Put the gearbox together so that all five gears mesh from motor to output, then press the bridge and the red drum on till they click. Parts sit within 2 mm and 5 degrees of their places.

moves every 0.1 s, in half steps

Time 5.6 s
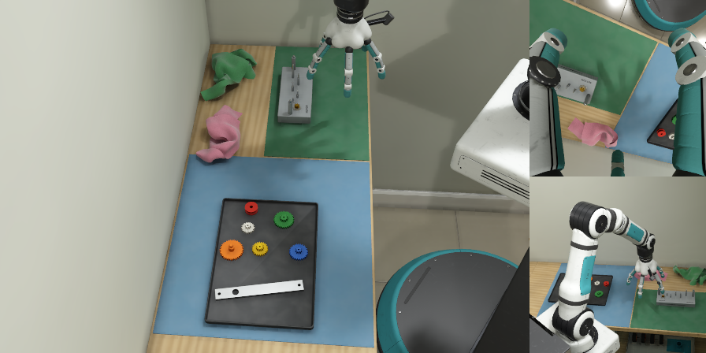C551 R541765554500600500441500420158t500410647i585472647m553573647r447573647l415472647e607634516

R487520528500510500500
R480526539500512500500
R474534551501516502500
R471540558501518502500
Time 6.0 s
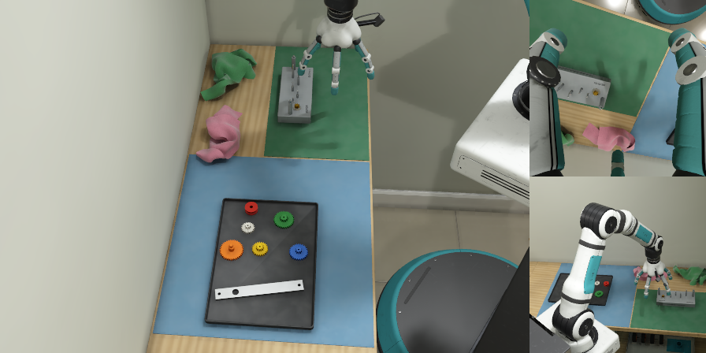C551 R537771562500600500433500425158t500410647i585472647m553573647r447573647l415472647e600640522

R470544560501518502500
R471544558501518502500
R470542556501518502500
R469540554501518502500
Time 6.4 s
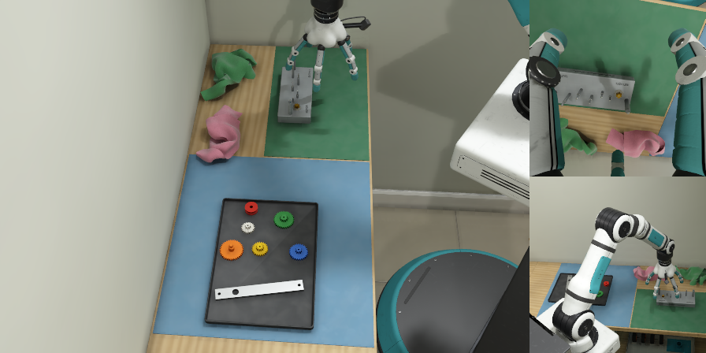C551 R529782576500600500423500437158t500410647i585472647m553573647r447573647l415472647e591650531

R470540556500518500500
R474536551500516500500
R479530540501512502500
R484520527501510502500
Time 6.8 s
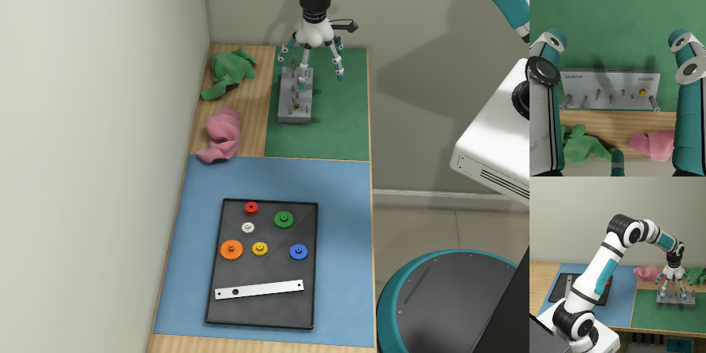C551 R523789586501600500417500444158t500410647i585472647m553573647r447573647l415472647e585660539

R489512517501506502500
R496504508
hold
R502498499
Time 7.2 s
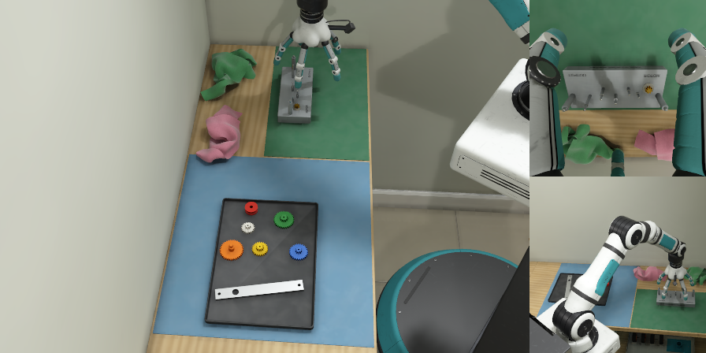C551 R522791588500600500415500447158t500410647i585472647m553573647r447573647l415472647e584663540

hold
hold
R503498501500502500500
hold
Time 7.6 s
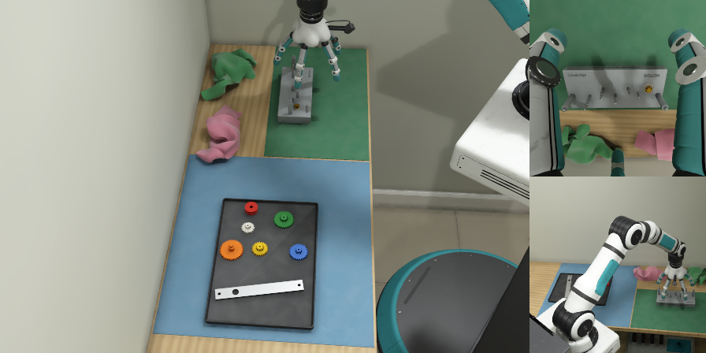C551 R521791588500600500415500447158t500410647i585472647m553573647r447573647l415472647e584663540

Ri505498498l495498498
Ri514496493l486496493
Ri518494490l482494490
Ri520494486l480494486
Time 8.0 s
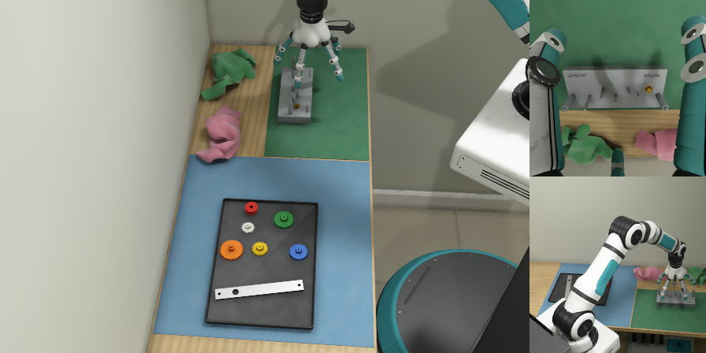C551 R521791588500600500415500447158t500410647i600468640m553573647r447573647l400468640e584663540

Ri516495488l484495488
hold
hold
hold
R502498492t500502500m499498500r501498500
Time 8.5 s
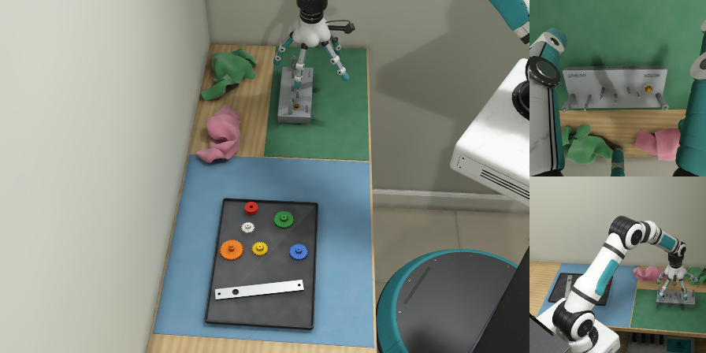C551 R521791588500600500415500447158t500410647i613464629m553573647r447573647l387464629e584663540

R501498483500498500500t500505500m497496500r503496500
R498500468500496500500t500509500m495493500r505493500
R494500454t500510500m494492500r506492500
R490502434500496500500t500510500m494491500r506491500
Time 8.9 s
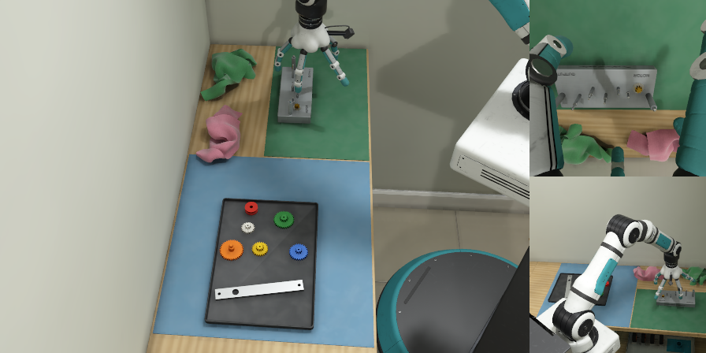C551 R521792583500600500416500446150t500417647i613464629m549567647r451567647l387464629e583661537

R492504419500494500500t500508500m494491500r506491500
R490504413500494500500t500506500m494491500r506491500
R490504413498494501500t500505500m493491500r507491500
R490504416498492501500t500505500m493491500r507491500
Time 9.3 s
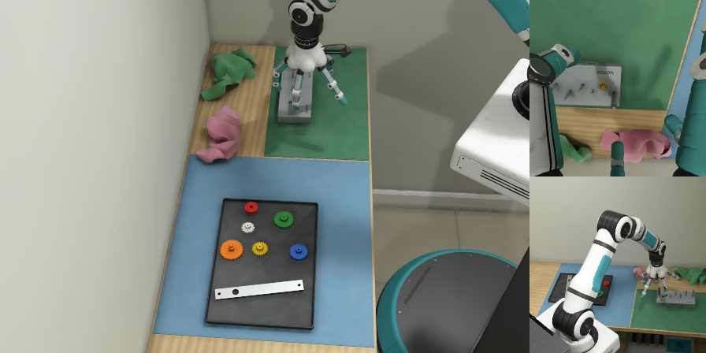C551 R518793563500600500418500442123t500428647i613464629m540555647r460555647l387464629e581658529

R490502416500492500500t500507500m493491500r507491500
R490502416500494500500t500508500m497497500r503497500
R492504415498494501500t500508500m497497500r503497500
R493502413498494501500t500508500
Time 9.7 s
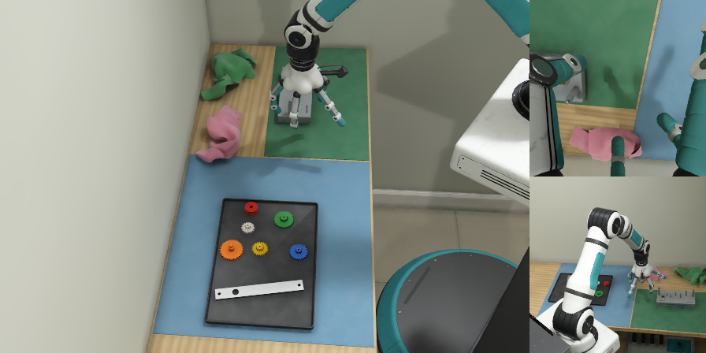C551 R515794547500600501421501439106t500436647i613464629m535548647r465548647l387464629e579655520

R493502413500494500500t500502500m496494499r504494499
R493502413500494500500t500497500m500499500r500499500
R490502416498494501500t500499500
R488504417498494501500t500504499
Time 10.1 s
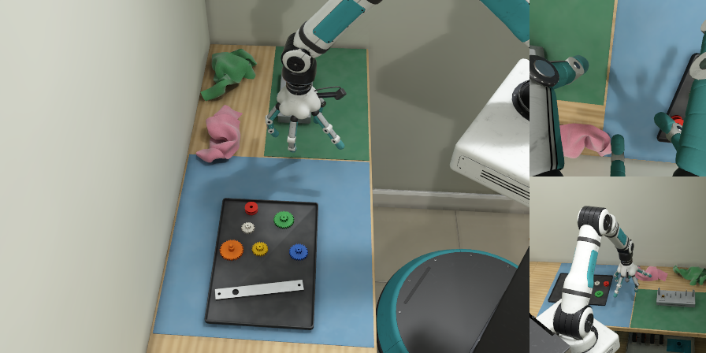C551 R512795526500600501424500435100t500438647i613464629m533546647r467546647l387464629e577654511

R488504417498494501500t500510499i499500501m496494499r504494499l501500501
R492504415499494498500t500500499i500500499m500500499r500500499l500500499
R493502413499492498500t500500501m501501500r499501500
R490500413498492501500t500498500
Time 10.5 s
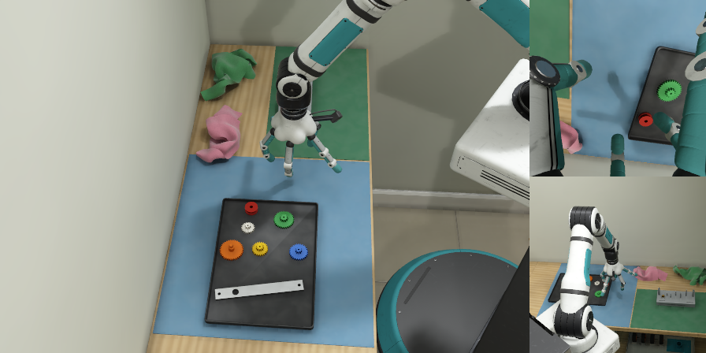C551 R509796507501600501428501431096t500442646i611464631m532544646r468544646l389464631e575655501

R489500414498494501500i504499497l496499497
R490500416498494501500i504499496l496499496
R491500417498494501500
R493500416500494500500i501499499l499499499
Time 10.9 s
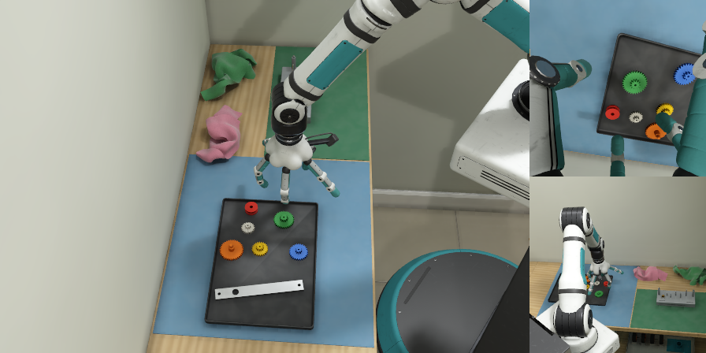C551 R506796488500600500431500428098t500443646i613464629m534546647r466546647l387464629e573657492

R494500415500494500500
R495500427498494501500
R494500444498496501500
R495498463
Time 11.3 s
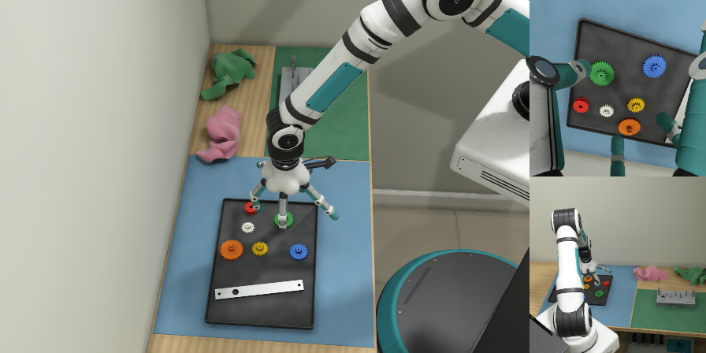C551 R505797474500600500434500425098t500443646i613463629m534546647r466546647l387463629e573659484

R497498478
hold
R503498498500498500500
hold
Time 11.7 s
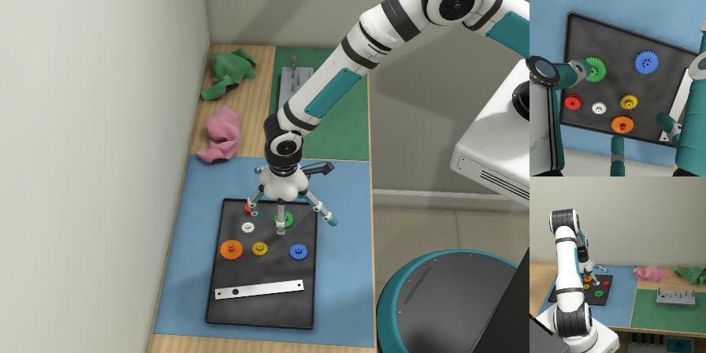C551 R504797470500600500434500425098t500443646i613463629m534546647r466546647l387463629e572659483

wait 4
R504496502
hold
hold
hold
R502498499t500504501m498497500r502497500
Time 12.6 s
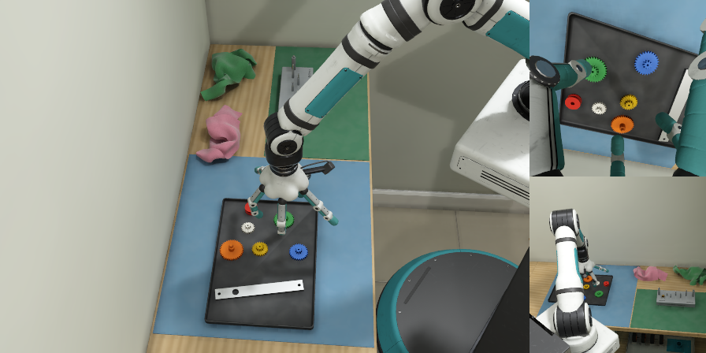C551 R504797470500600500435500424098t500443646i613463629m534546647r466546647l387463629e572659483

R501500497t500507501m496494500r504494500
R497504495t500510500m494492500r506492500
R493508493500502500500t500511500m493491500r507491500
R489512491t500511500m493491500r507491500
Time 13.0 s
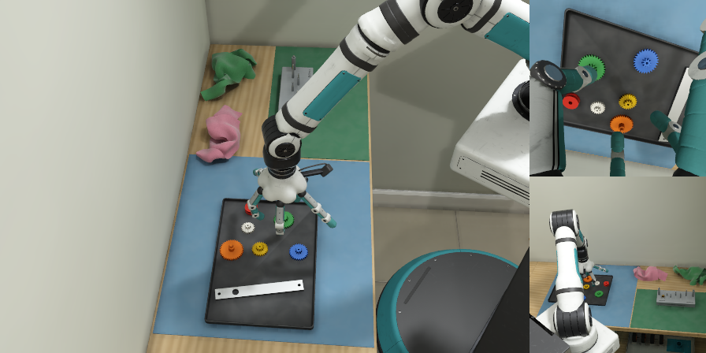C551 R503798469500600500434500425084t500451647i613463629m530540647r470540647l387463629e571661482

R486514490t500511500m493490500r507490500
R485514491498502501500t500511500m493490500r507490500
R485514491t500511500m493490500r507490500
R486514490t500511500m493490500r507490500
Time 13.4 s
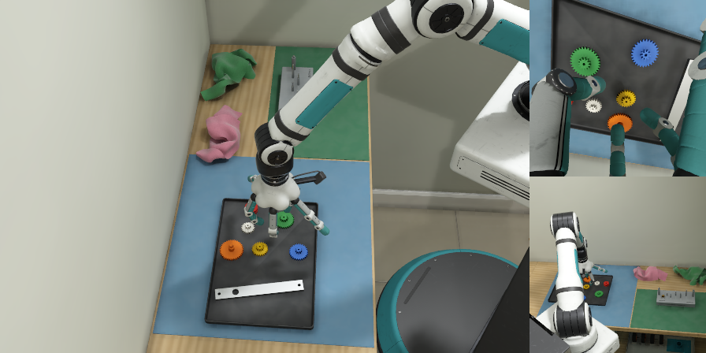C551 R499801467500600500433500426056t500464647i613463629m522529647r478529647l387463629e568665481

R485512488t500512500m493490500r507490500
R486512490500502500500t500504499m498497499r502497499
R485512491t500511495i498501502m493491496r507491496l502501502
R485514491t500502500i500501500m498498500r502498500l500501500
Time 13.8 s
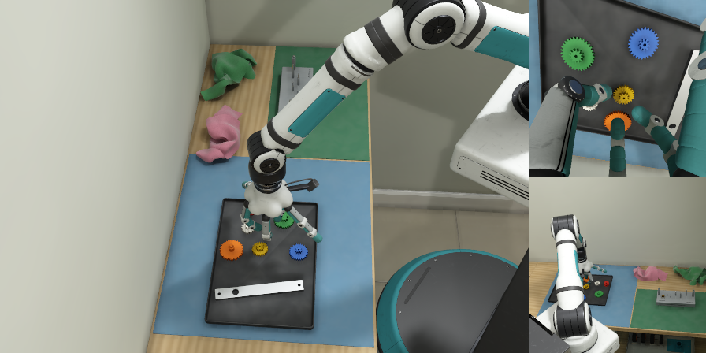C551 R496805464501600500433500426034t500475646i613463629m515520647r485520647l387463629e566670480

R485514488501502502500t500503499m498498499r502498499
R485514488t500508496i498501502m495493496r505493496l502501502
R486514490498502501500t500500501i501499499m500499501r500499501l499499499
R489516491t500502499i499500501m498498499r502498499l501500501
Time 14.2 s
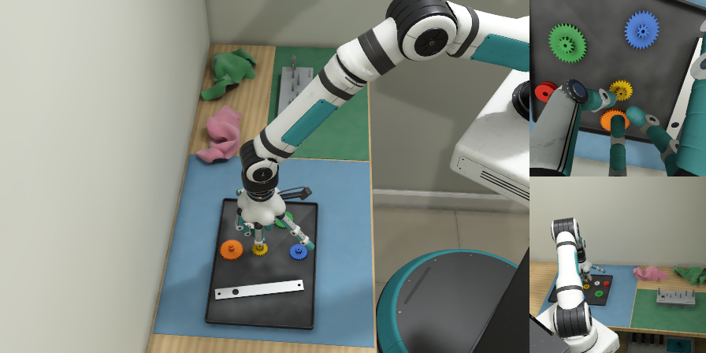C551 R491809462500600500432500427018t500484643i612464630m510514644r490514644l388464630e563675478

R490516492t500506497i497501503m496495497r504495497l503501502
R493520493501502502500t500497502i501500499m501502501r499502501l499500499
R498522497t500501500i499500500m499498500r501498500l501500501
R500520500t500493504i502499498m504505503r496505503l497499497
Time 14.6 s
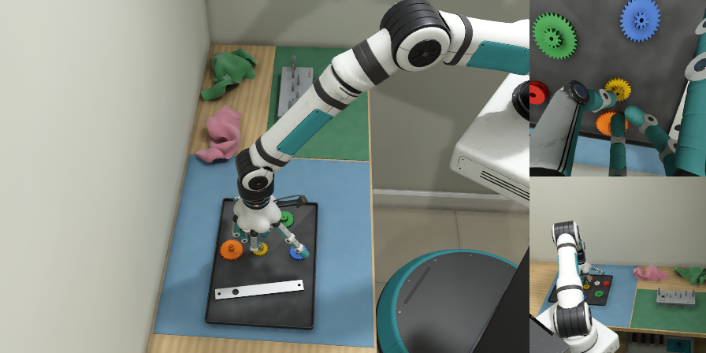C551 R489814460500600500431500428019t500483644i611464631m510514645r490514645l388464630e561680477

R501514502i503499497m502503502r498503502
R503508501i503499497
R504504499500502500500i502499497l498499498
Ri502499498l498499498
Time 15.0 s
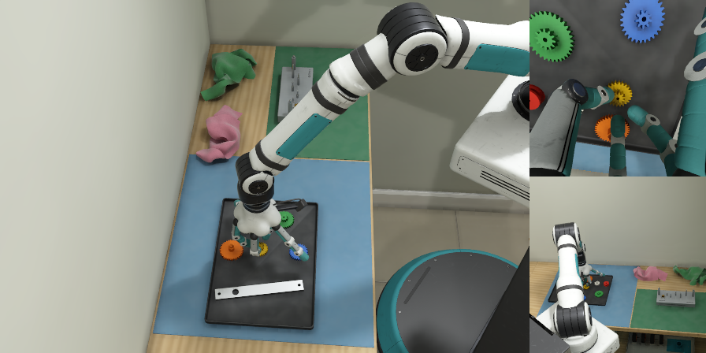C551 R489816460500600500430500428025t500479646i610464632m512517646r488517646l391465632e561682477

Ri504499496
Ri504499496l496499496
Ri502499498
Ri502499498
R501502502
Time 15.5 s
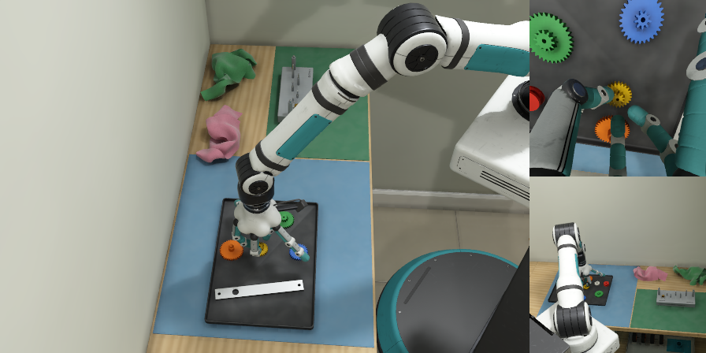C551 R489816460500600500430500428025t500479646i612463630m512517646r488517646l390464632e561682477

R501508502i501500499
R503510501
R502508499
R502508499i501500499
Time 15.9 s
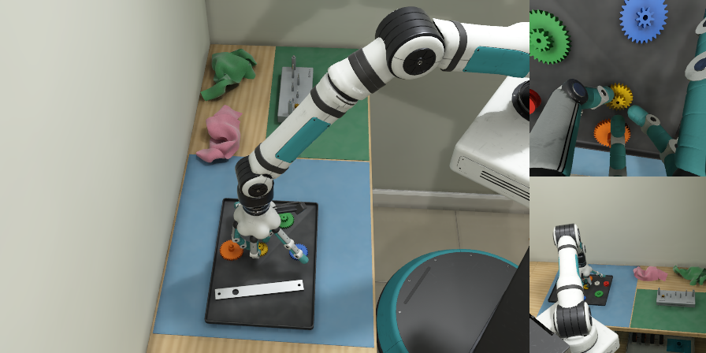C551 R489818460500600500430500428025t500479646i611464631m512517646r488517646l390464632e560684477

R503506501
R503502501
R503500501
R503500501
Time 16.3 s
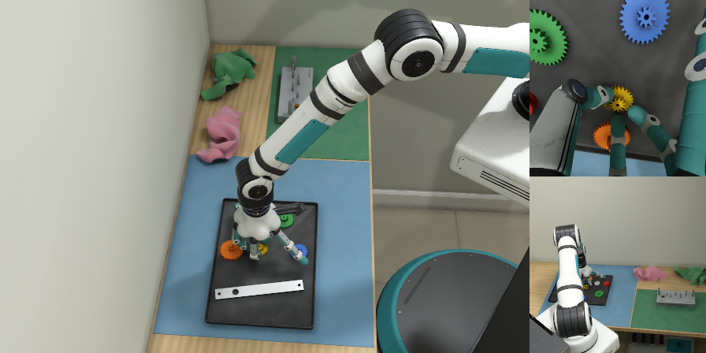C551 R489820460500600500430500428025t500479646i611464631m512517646r488517646l390464632e560685477

R503500501
R503500501
R503500501
R503500501
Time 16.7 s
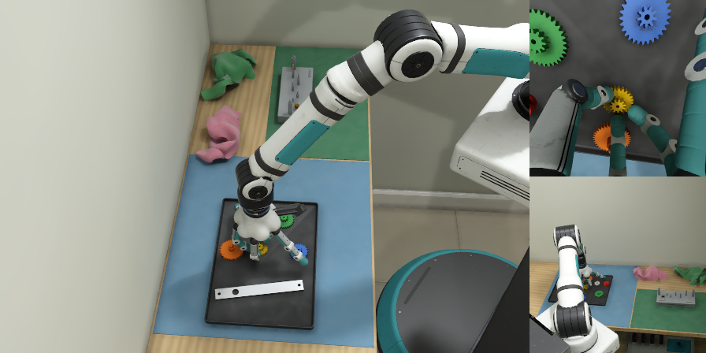C551 R489820460500600500430500428025t500479646i611464631m512517646r488517646l390464632e559685477

R503500501
R503500501
R503500501
hold
R503502501
hold
R503498501
Rt500500501m501501501
hold
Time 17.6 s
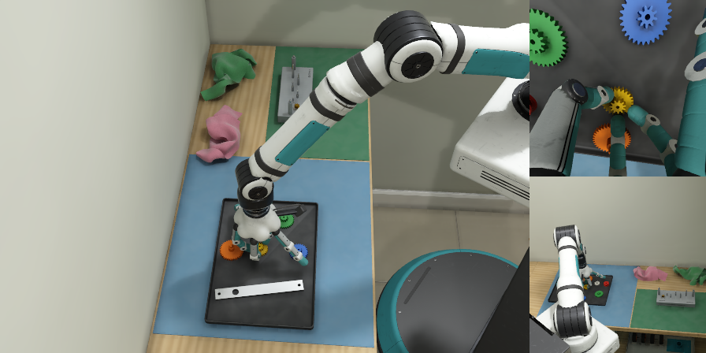C551 R489821460500600500430500428026t500479647i611464631m512517647r488517646l390464632e559686477

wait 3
Rt500503500m498497499r501498500l498499498
R503498501t500505500m497495500r503496500
Rt500506500
Rt500501499m500499499r501498500
Rt500505497i501500499m498496497r502497498
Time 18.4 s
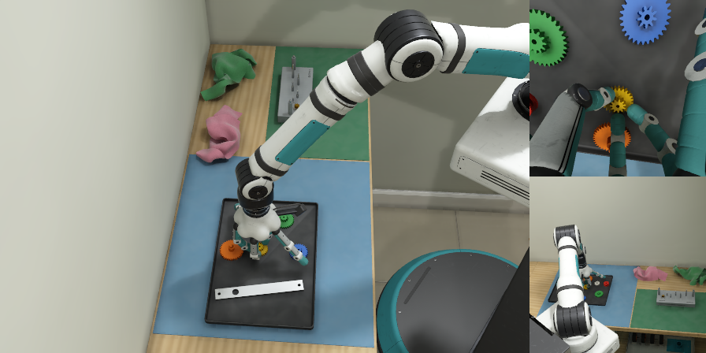C551 R489820460500600500430500428023t500481648i611464631m512516648r489515648l389464631e559685477

Rt500509495i499500501m496494495r504495496l501500501
Rt500512494i495501504m494491495r505493495l505502504
Ri493502505l507502506
Ri493502506l507502505
Ri494502505l506502505
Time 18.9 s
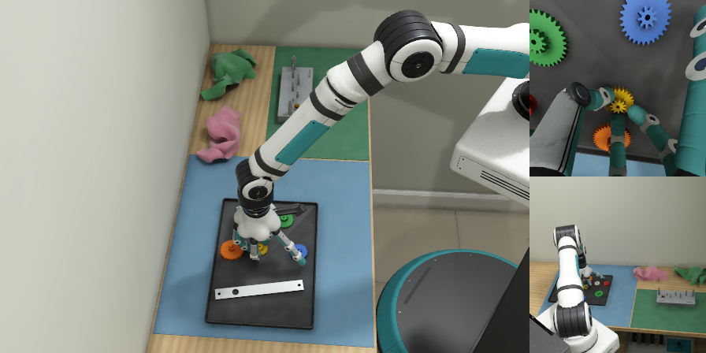C551 R489821460500600500430500428023t500481647i605466636m512517647r489515647l394465635e559685477

Ri494502504l506502504
Rl506502504
Ri498501502l503501502
Ri496502502l504501502
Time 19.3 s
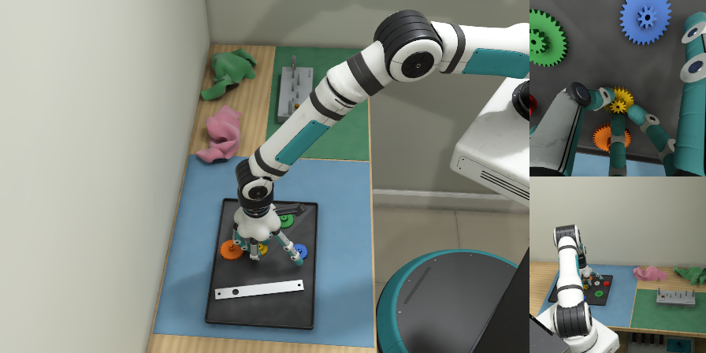C551 R489821460500600500430500428023t500481647i598468641m512517647r489515647l402468641e559685477

Ri495502503l503501502
Ri497501502
Ri496501502l503501502
hold
Ri498500501l501501500
Ri498500501
hold
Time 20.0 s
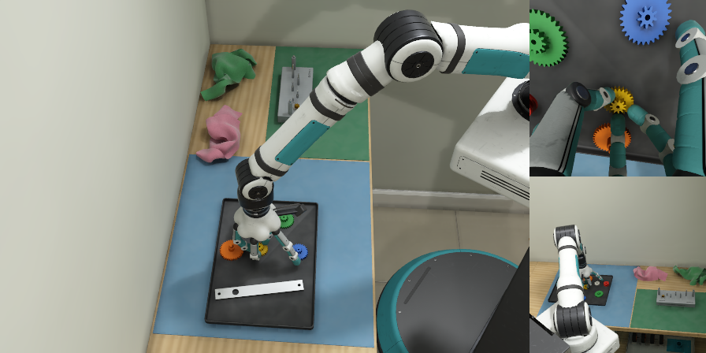C551 R489821460500600500430500428023t500481647i592470644m512517647r489515647l407470643e559685477

R503498501i499501500l503501501
hold
Ri499501500l504501502
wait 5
R503496501
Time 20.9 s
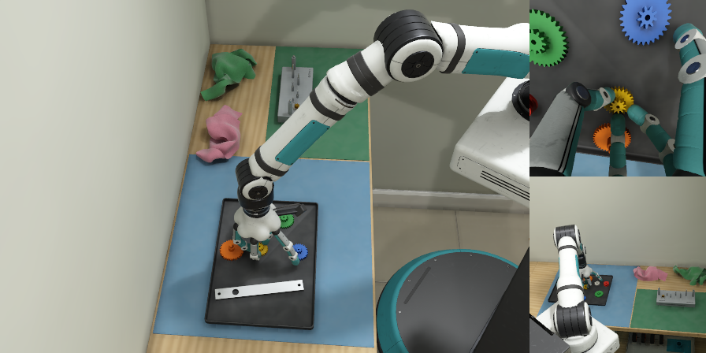C551 R489820460500600500430500428023t500481647i590471645m512517647r489515647l411471645e559685477

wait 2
R503496501
hold
R502494499
hold
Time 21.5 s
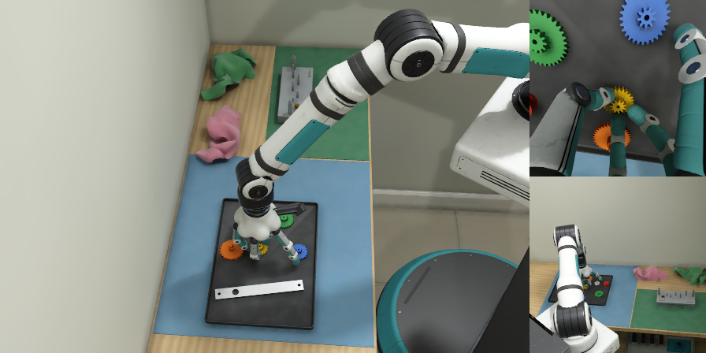C551 R489820460500600500430500428023t500481647i590471645m512517647r489516647l411471645e560685477

R503494501
hold
hold
hold
R503492501
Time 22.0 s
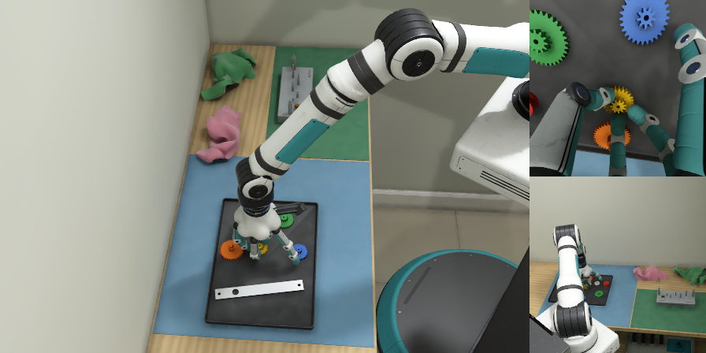C551 R489820460500600500430500428023t500481647i590471645m512517647r489516647l411471645e560685477

R504482502498502501500
R502466503498506501500
R501452502500508500500
R503436501500510500500
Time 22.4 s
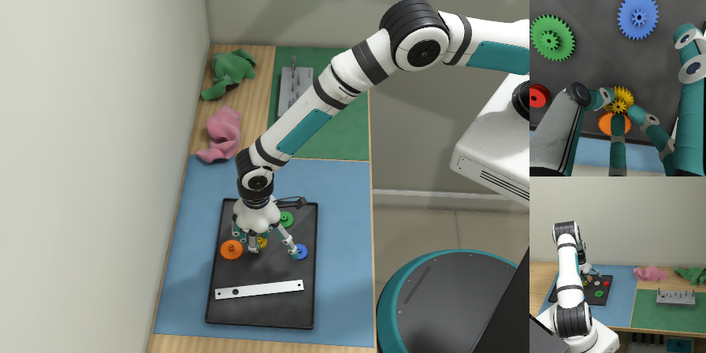C551 R489813461500600499428499431023t500481647i590471645m512517647r489516647l411471645e561680477

R506426506500512500500
R507424522500514500500
R509434539500514500500
R511454557501514497500
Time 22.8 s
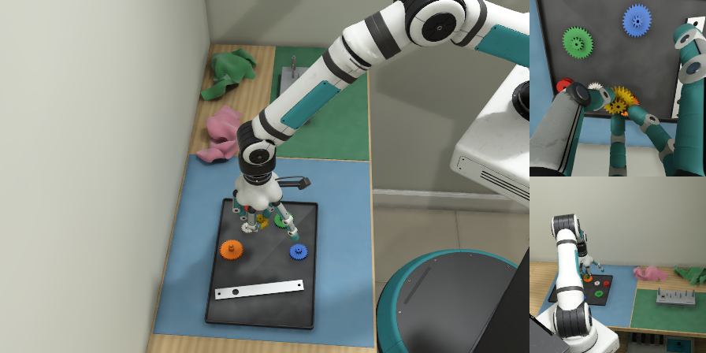C551 R490798465499600499421499439023t500481647i590471645m512517647r489516647l411471645e566669481

R513472571501514497500
R513486575500514500500
R515492577500514500500
R516496578500514500500
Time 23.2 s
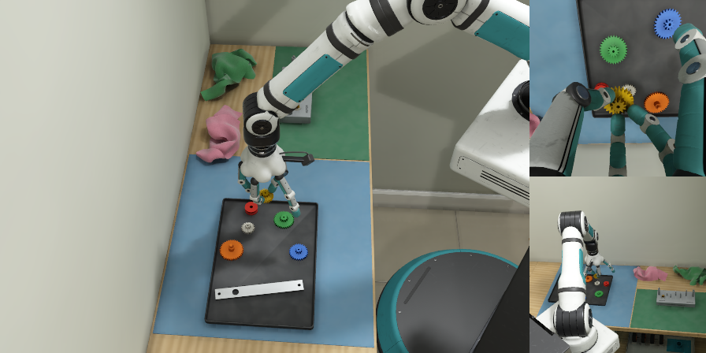C551 R493795483500600499414500449023t500481647i590471645m512517647r489516647l411471645e568664489

R514498579500514500500
R511500579500512500500
R510498577503512501500
R515498577503514501500
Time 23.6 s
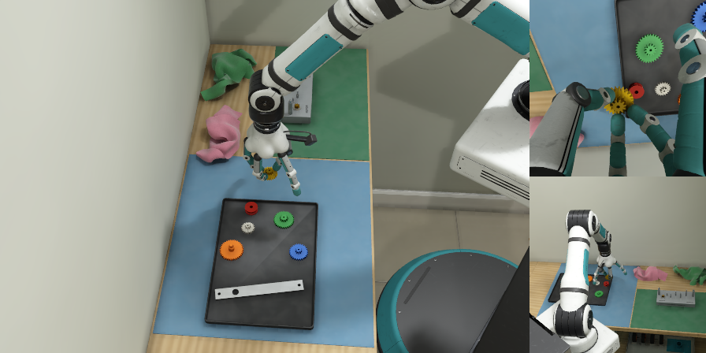C551 R495795500500600500410500457023t500481647i590471645m512517647r489516647l411471645e569662497

R517498577500514500500
R517496577500514500500
R516496576500514500500
R515498577500514500500
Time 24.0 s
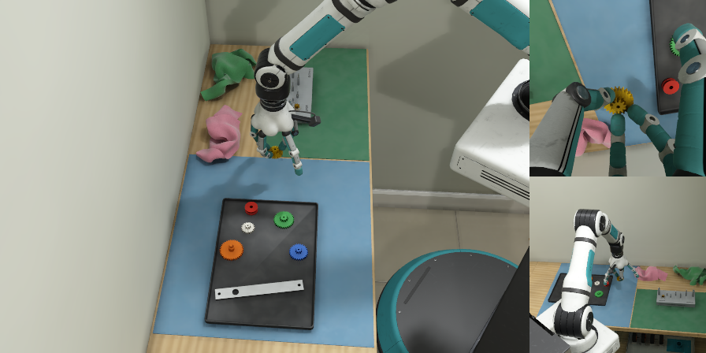C551 R498795516500600499406500467023t500481647i590471645m512517647r489516647l411471645e571661505

R514498579502514499500
R514498579503514501500
R516498578501514502500
R516498578500514500500
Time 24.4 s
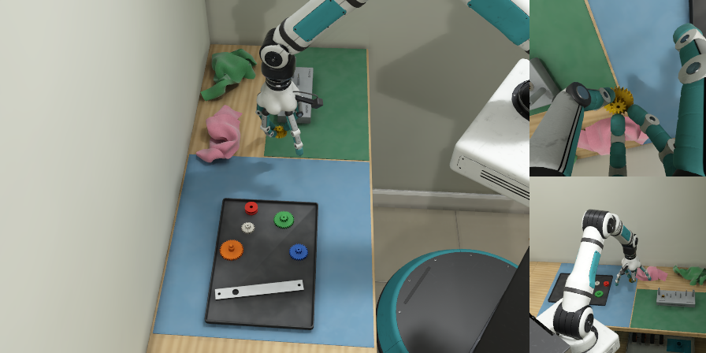C551 R501795534500600499403500477023t500481647i590471645m512517647r489516647l411471645e572661513

R514500579500514500500
R516500578500514500500
R516498578502514499500
R516496578502514499500
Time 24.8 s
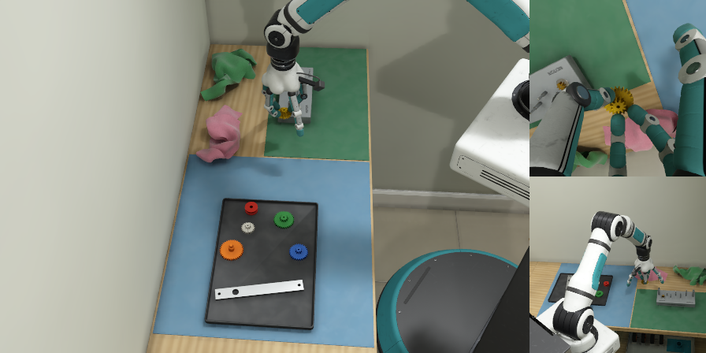C551 R504795551501600500401500487023t500481647i590471645m512517647r489516647l411471645e574663522

R514498579501514502500
R514500579501514502500
R515500577500514500500
R516502576500514500500
